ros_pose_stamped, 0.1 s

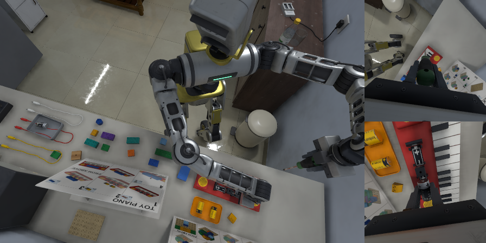R 526 9 82, 0 0 -100, -83 56 0, 24. L 488 177 352, 0 0 -100, 98 -18 -1, 33. Base. Camera 477 -294 937, -37 16 -92, 27 96 6
right_pose: {position: {x: 0.5265, y: 0.0085, z: 0.0823}, orientation: {x: 0.470, y: -0.883, z: 0.000, w: 0.001}}
right_gripper: {position: 0.0242}
left_pose: {position: {x: 0.4877, y: 0.1775, z: 0.3521}, orientation: {x: -0.768, y: -0.641, z: 0.001, w: 0.003}}
left_gripper: {position: 0.0325}
base: {forward: 0.0000, left: 0.0000, turn_left: 0.000}

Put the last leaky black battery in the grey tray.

right_pose: {position: {x: 0.5260, y: 0.0076, z: 0.0843}, orientation: {x: 0.470, y: -0.883, z: 0.000, w: 0.001}}
right_gripper: {position: 0.0002}
left_pose: {position: {x: 0.4876, y: 0.1774, z: 0.3525}, orientation: {x: -0.768, y: -0.641, z: 0.000, w: 0.003}}
left_gripper: {position: 0.0226}
base: {forward: -0.0003, left: 0.0000, turn_left: 0.000}
